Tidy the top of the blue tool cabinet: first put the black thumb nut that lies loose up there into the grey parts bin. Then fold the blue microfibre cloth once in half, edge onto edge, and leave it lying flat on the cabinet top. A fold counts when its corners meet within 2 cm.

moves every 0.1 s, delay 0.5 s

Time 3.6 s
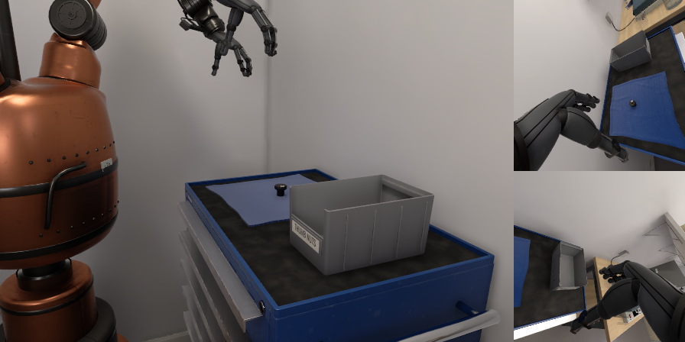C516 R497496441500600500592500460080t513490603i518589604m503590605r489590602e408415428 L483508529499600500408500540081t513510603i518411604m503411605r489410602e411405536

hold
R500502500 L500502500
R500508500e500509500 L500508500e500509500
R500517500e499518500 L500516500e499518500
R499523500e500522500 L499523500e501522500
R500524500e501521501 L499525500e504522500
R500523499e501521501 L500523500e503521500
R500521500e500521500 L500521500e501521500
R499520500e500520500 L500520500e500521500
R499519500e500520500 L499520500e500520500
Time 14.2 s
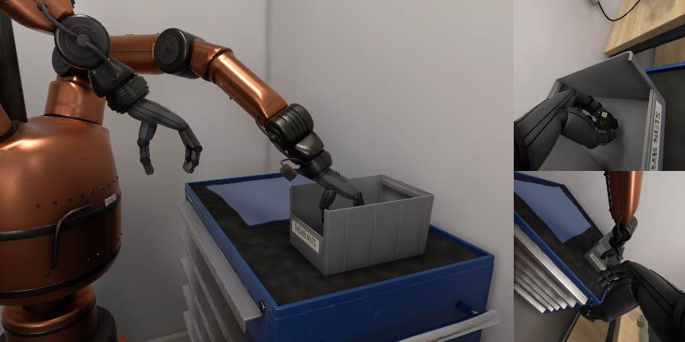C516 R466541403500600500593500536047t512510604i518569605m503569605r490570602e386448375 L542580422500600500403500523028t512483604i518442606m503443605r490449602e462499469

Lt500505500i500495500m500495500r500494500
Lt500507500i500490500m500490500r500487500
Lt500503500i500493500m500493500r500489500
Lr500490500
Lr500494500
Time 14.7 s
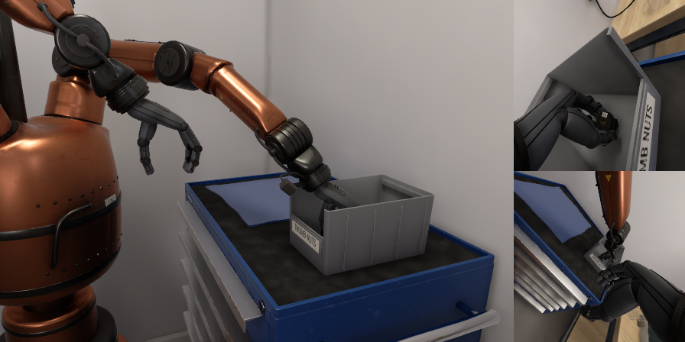C516 R466541403500600500593500536047t512510604i518569605m503569605r490570602e386448375 L542584422500600500403500523032t512485605i518440606m503441606r490448602e462503469

hold
hold
hold
R500500501 L500485500t501501500i500499500m500498500r500498500
R501501502 L500469500
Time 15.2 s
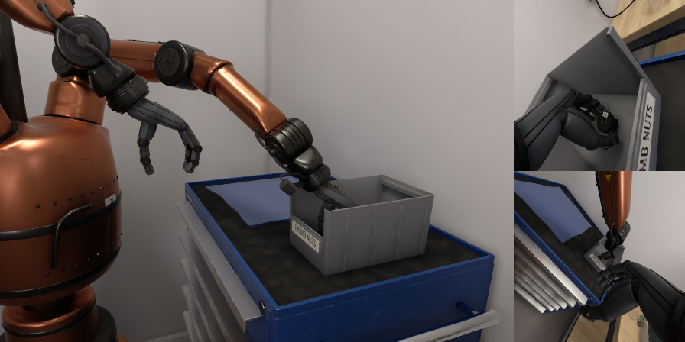C516 R466541403500600500593500536047t512510604i518569605m503569605r490570602e386448375 L542584422500600500403500523045t512490605i518432606m503433606r490433602e462503469

R501501504 L500456500r500499500
R502501505 L499449500e497459504
R502502504 L499445500e495460505
R502502504499499500500 L498447502e495463508
R503503505 L492454511500498501500e493459511
R503503507500500500500 L485463521500496502500e488453514
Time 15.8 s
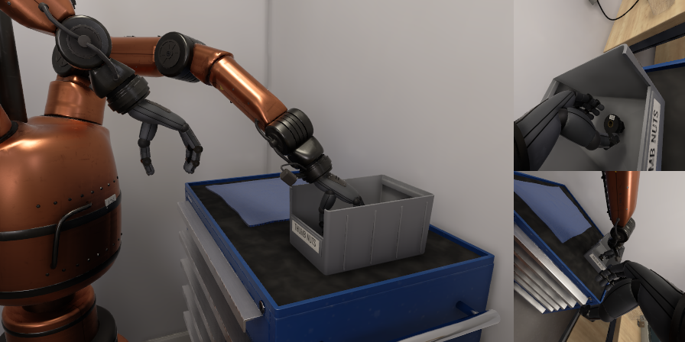C516 R466542403500600500593500536047t512510604i518569605m503569605r490570602e387447376 L542576422500600500403500523046t513490605i518431606m503431606r490430602e462493470

R503503507 L478479533500494502500
R503503506 L472494540500492502500
R503503506 L469502543500492503500
R504503507 L469504544500492503500
R505504509500499500500 L470504544500492503500e479474502
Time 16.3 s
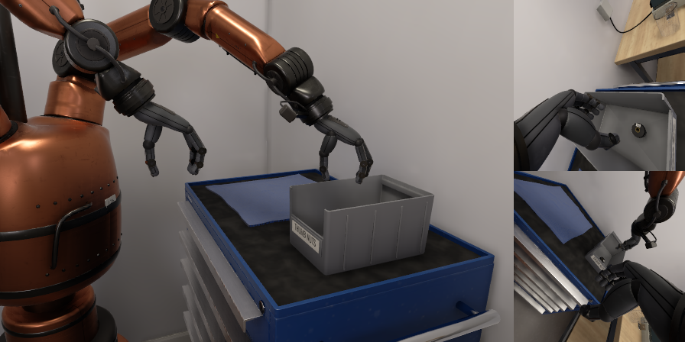C516 R468543406500600500593500537047t512510604i518569605m503569605r490570602e390447379 L540548425500600500402500521047t513490605i518431606m503431606r490430602e458469475

R506505511 L469505544500491503500e478477498
R507506514 L469506543500491502500
R510508517 L470508543500492502500
R512510521 L471510543500493503500
R514511524500499500500 L470512543500492503500
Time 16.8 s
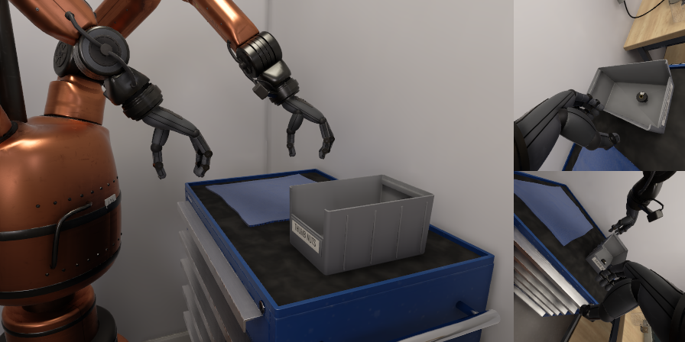C516 R470545410500600500593500537047t512510604i518569605m503569605r490570602e395446383 L524546448496600499400496507047t513490605i518431606m503431606r490430602e447449479

R516512527 L470514542501492502500
R517513528499499500500 L471514541501492502500e493506483
R518514530 L471514541500492502500
R518514532500499499500 L471515543500493503500
R518515532 L471516543500492503500
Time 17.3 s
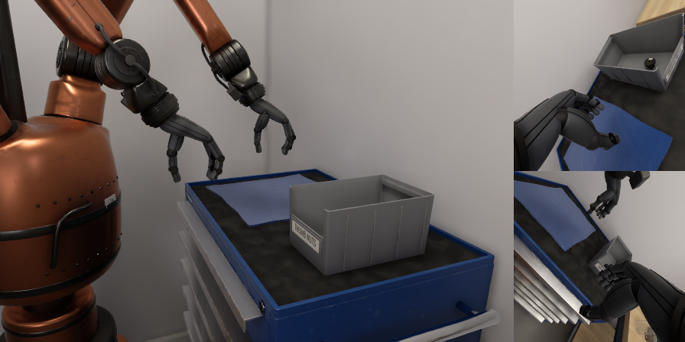C516 R475550419500600500593500538047t512510604i518569605m503569605r490570602e407446395 L507550472492600497401491491047t513490605i518431606m503431606r490430602e437443474

R517516530500499500500 L471517542500492502500e513516494
R518518531500499500500 L472518540500493502500e518519497
R519521534500499499500 L472521540500493502500e524525500
R520524536500499499500 L473525539500493502500e528531502
R519525534500499500500 L476526536500493502500e529534505
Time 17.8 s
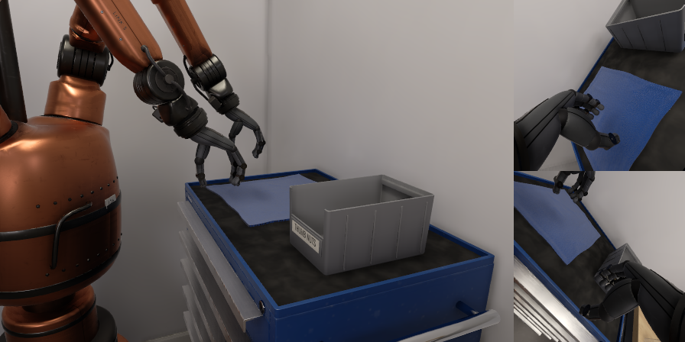C516 R485558436500600500592500540047t512510604i518569605m503569605r490570602e419452413 L491558495488599495404487476047t513490605i518431606m503431606r490430602e437448467

R515522526500499500500 L481522527500495502500e524529507
R510516518 L486515518500497501500e517522507
R504507509 L492507509500498500500e509511504
hold
R500499500
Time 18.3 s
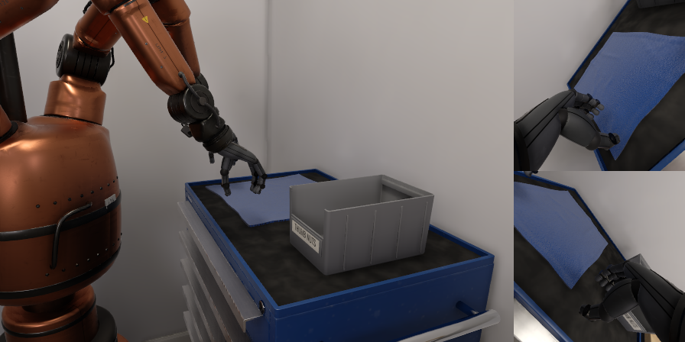C516 R495570454500600500591500541047t512510604i518569605m503569605r490570602e429466428 L475570517485599493409484463047t513490605i518431606m503431606r490430602e450463467

L500500500
hold
L499500500500500501500
L496501498499499502500
L493502497498498504500e500498502
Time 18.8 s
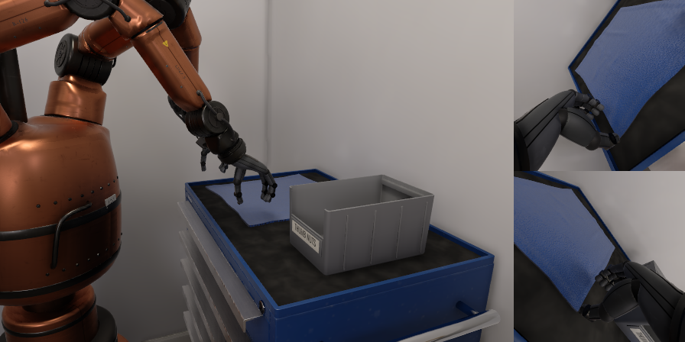C516 R499576461500600500591500542047t512510604i518569605m503569605r490570602e432471432 L470576524485599492411483458047t513490605i518431606m503431606r490430602e455469469

L490503496497498506500e500497503
L487504495496497508500e501495506
L482504494495496510500e501494507
L480504494495495511500e501493508
L478503495496495513500e501492510
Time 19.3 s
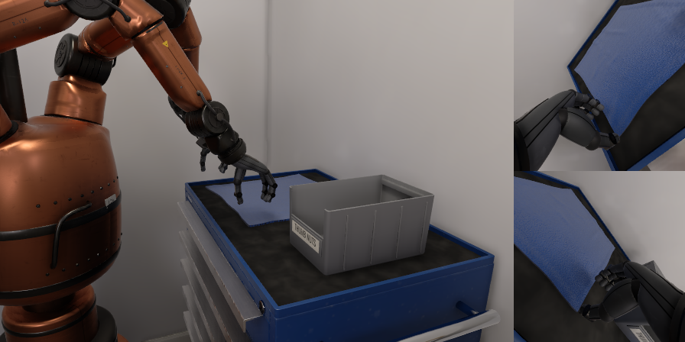C516 R499576461500600500591500542047t512510604i518569605m503569605r490570602e432471432 L469576523482598491412480458047t513490605i518431606m503431606r490430602e455468470

L476502496496495514500e501491512
L475500497497495514500e501490513
L474498499499495515500e500489513
L475497501501496514500
L478496504503497513500
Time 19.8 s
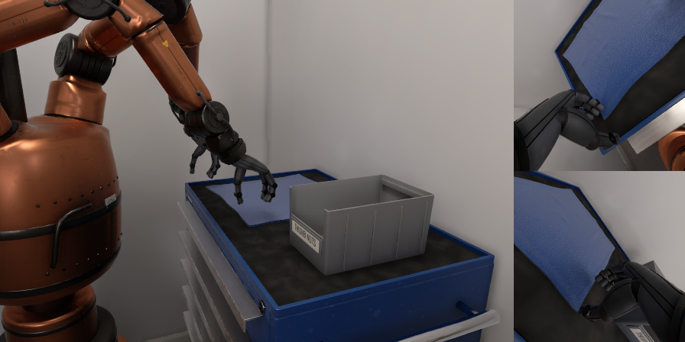C516 R499576461500600500591500542047t512510604i518569605m503569605r490570602e432471432 L459578520466592482420462454047t513490605i518431606m503431606r490430602e455465473

L481494507504498512500e499487517
L485493510505500510500e499488517
L489493512506501507500e498489516
L495494514507502504500e498489516
L500494514507503501500e497490515
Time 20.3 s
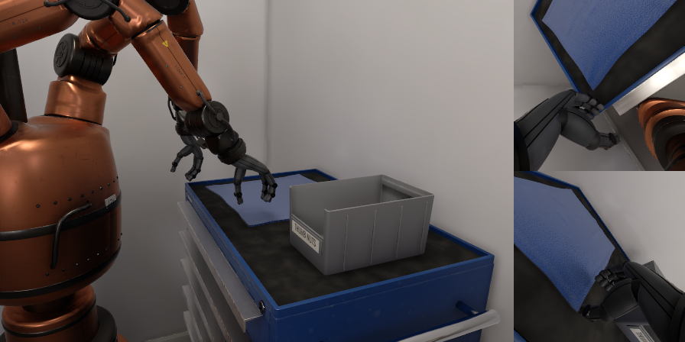C516 R499576461500600500591500542047t512510604i518569605m503569605r490570602e432471432 L445577519445580476438441448047t513490605i518431606m503431606r490430602e455459481

L507494514507504498500e496489514
L512495513506505495500e495489515
L516496510505506492500e495490515
L520496507503506490500e495490514
L523496504501505488500e495490514
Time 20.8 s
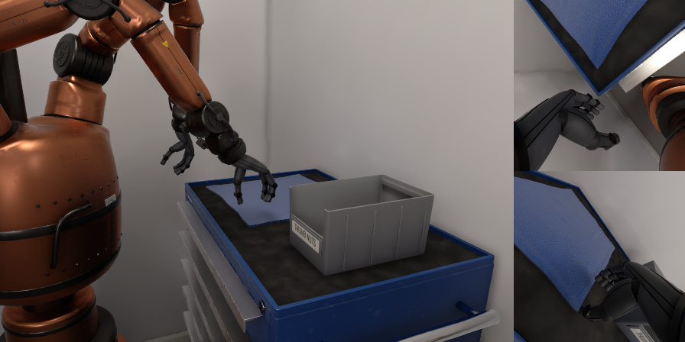C516 R499576461500600500591500542047t512510604i518569605m503569605r490570602e432471432 L439574526435574485445440442047t513490605i518431606m503431606r490430602e454453490

L524496500500505487500
L524495497498505487500e494492513
L524495494496504488500e495492513
L523494492496504488500e495493511
L520494492495503489500e495494510
